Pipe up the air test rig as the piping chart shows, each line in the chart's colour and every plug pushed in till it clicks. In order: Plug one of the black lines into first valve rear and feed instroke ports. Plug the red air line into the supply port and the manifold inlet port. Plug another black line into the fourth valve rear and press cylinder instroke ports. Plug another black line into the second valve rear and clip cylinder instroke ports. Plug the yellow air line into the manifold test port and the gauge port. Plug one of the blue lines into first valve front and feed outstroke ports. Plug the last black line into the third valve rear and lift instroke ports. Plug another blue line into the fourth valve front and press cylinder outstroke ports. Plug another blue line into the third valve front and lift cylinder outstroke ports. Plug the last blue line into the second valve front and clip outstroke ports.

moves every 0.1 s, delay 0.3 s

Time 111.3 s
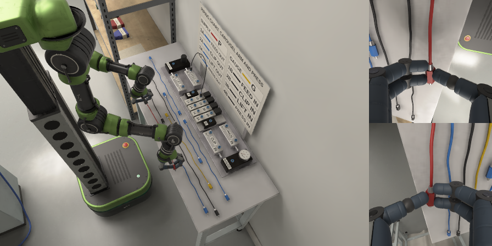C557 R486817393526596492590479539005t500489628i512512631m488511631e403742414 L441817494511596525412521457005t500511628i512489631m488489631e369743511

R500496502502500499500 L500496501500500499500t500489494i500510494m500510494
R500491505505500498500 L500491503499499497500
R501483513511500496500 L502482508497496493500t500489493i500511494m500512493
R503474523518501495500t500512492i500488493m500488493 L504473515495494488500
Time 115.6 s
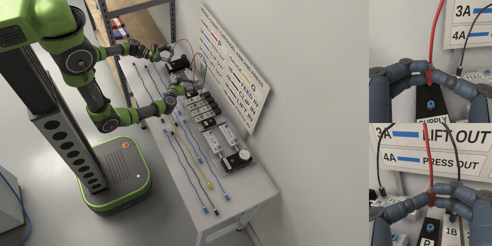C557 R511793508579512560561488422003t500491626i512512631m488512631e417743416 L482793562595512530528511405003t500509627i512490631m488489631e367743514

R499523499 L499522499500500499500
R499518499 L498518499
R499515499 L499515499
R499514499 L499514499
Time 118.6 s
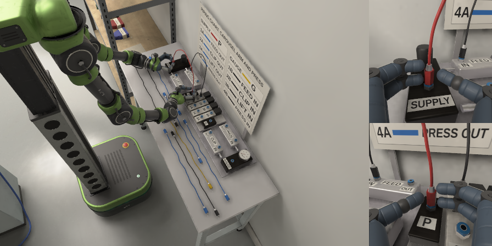C557 R510809507579509561561489422021t500480629i512518630m488518631e427741424 L482808561595507529529509405021t500520630i512481630m488482630e377741523

L499500499m500501500
L499499499
R499498499 L498498499
R496494497 L495494498
R491489493 L490490497
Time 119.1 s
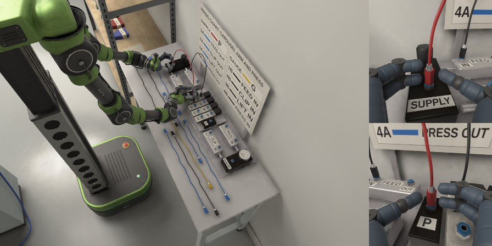C557 R511809507579509561561489422021t500480630i512519630m488518630e428741424 L482808561595507529529509405021t500520630i512481630m488481631e377741523

R485486488 L483485494501501501500
R480483484499499500500 L476483492502502504500
R479484483498498500500 L474483490505505509500
R481487484496496501500 L477486491508508515500
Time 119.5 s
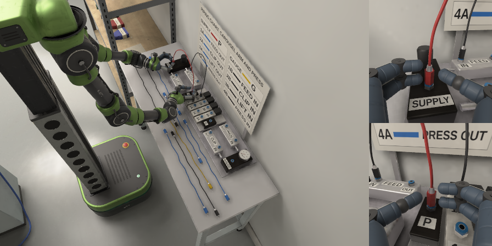C557 R509806506579509561561489422021t500480630i512519630m488518630e423742420 L480806561595508529529509405021t500520630i512481630m488482631e373742519

R485490486495495501500 L482489492510510521500
R489493487493494502500 L487492493512512525500
R490494485491492503500 L488493492513513528500
R491495481488490503500 L487494490514514529500
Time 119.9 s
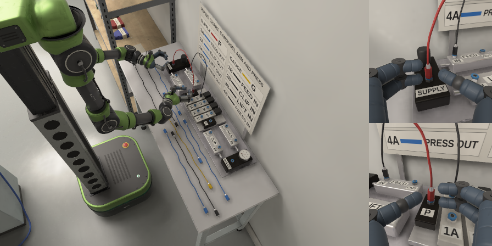C557 R502802501576513563565486425021t500480630i512519630m488518630e413743413 L472801557595522522517521404021t500520630i512481630m488482631e363743511

R489496473486488504500 L484495485514514529500
R490497464483486504500 L481496480514514529500
R490499454479484504500 L480497475513514529500
R492501444476483504500 L479499470513514529500
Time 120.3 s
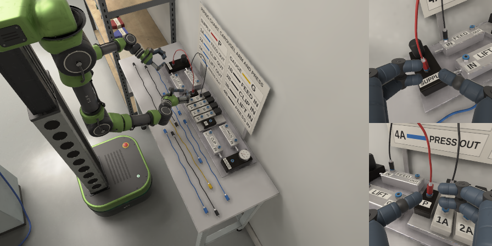C557 R499801496569522569572481433021t500480630i512519630m488518630e407743410 L469800554588545513496536407021t500520630i512481630m488482631e359743507

R493503436474482504500 L479502466512514528500
R495505428473482504500 L479504462512513527500
R497507424473482503500 L480506460511512525500
R498508423474483502500 L481507459510512522500
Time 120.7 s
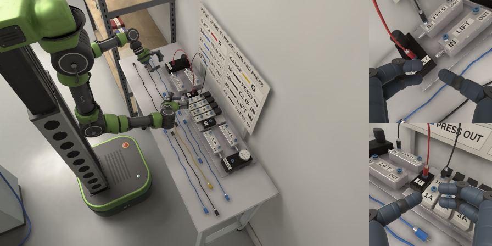C557 R496801480555541573583470454021t500480630i512519630m488518630e402742410 L462801545572569509469543415021t500520630i512481630m488482631e357742507

R499509423474484501500 L482509459510511520500
R500509423474485500500 L483510460509511519500
R501510424473486500500 L484512460509510518500
R502510424472487499500 L485512460508509517500
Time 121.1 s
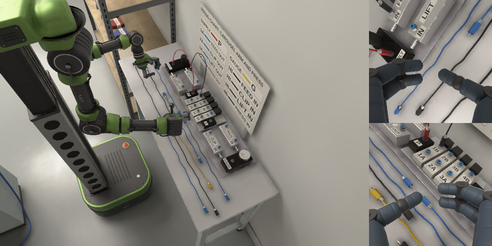C557 R495804455540563567591462480021t500480630i512519630m488518630e405743412 L455803532553584510447542426021t500520630i512481630m488482631e355742508

R502511426471488499500 L485513460509509516500
R502512428470488498500 L486514461509509515500
R502513432468489498500 L487515464509509515500
R502513438467490498500 L489514467509509514500
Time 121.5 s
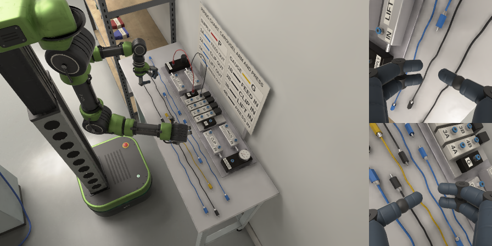C557 R495808431532580551591460505021t500480630i512519630m488518630e409743413 L450808520537592515433537436021t500520630i512481630m488482631e356742511

R502512449466491498500 L491513472509508513500
R501511461467492498500 L493512478508507512500
R501508473471493498500 L495510485507506510500
R500506484477495498500 L497507490505505508500
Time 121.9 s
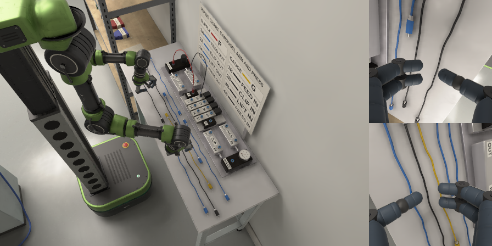C557 R496813407530593519588465531021t500480630i512519630m488518630e410743413 L446813508523595523420531448021t500520630i512481630m488482631e362743512

R500504492485497499500 L497504495504503506500
R500502497492498499500
L499500499
hold
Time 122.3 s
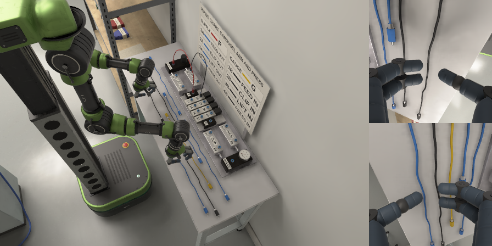C557 R496815401531595499586473543021t500480630i512519630m488518630e409743413 L445815505516595527415527454021t500520630i512481630m488482631e367743511

hold
hold
B500497500
L499500500 B500489500
R499500499 B500478499
